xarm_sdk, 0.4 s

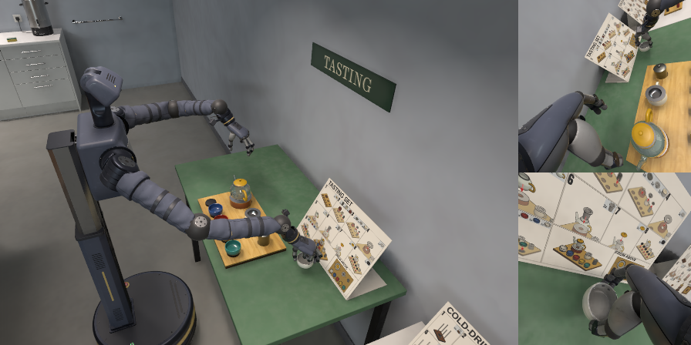R 687 -488 69, 0 0 -100, 91 -42 0, 61, tips 15 9 124, 23 85 126, 6 85 125, -10 41 58, -21 40 53. L 597 32 314, 0 0 -100, -71 71 0, 81, tips 15 1 125, 24 -95 126, 6 -95 125, -10 -41 66, -21 -39 59. Base. Camera 135 -1361 1186, 31 77 -56, 93 -37 0
right.set_servo_cartesian([686.5, -488.3, 68.9, -179.8, 0.1, 65.4])
right.set_gripper_position(541)
right.move_thumb(14.9, 8.8, 124.4)
right.move_index(23.5, 84.7, 125.7)
right.move_middle(6.2, 85.1, 125.5)
right.move_ring(-9.6, 41.0, 57.8)
right.move_little(-20.9, 40.3, 52.7)
left.set_servo_cartesian([596.6, 32.5, 313.7, -180.0, -0.2, -135.0])
left.set_gripper_position(715)
left.move_thumb(15.1, 1.1, 124.6)
left.move_index(24.0, -94.8, 125.7)
left.move_middle(6.2, -94.5, 125.4)
left.move_ring(-9.8, -40.6, 65.7)
left.move_little(-21.1, -38.7, 59.4)
base.move(0.0, 0.0, 0.0)

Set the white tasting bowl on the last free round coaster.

right.set_servo_cartesian([658.9, -429.2, 111.0, -180.0, 0.2, 71.9])
right.set_gripper_position(411)
right.move_thumb(15.9, 24.4, 123.2)
right.move_index(22.8, 77.3, 125.4)
right.move_middle(6.4, 76.9, 124.5)
right.move_ring(-10.1, 41.9, 56.4)
right.move_little(-20.8, 41.3, 51.1)
left.set_servo_cartesian([596.2, 32.5, 314.0, -180.0, -0.1, -134.9])
left.set_gripper_position(720)
left.move_thumb(15.1, 1.7, 124.6)
left.move_index(24.0, -95.0, 125.7)
left.move_middle(6.1, -94.4, 125.4)
left.move_ring(-9.9, -40.6, 65.0)
left.move_little(-20.8, -38.6, 59.4)
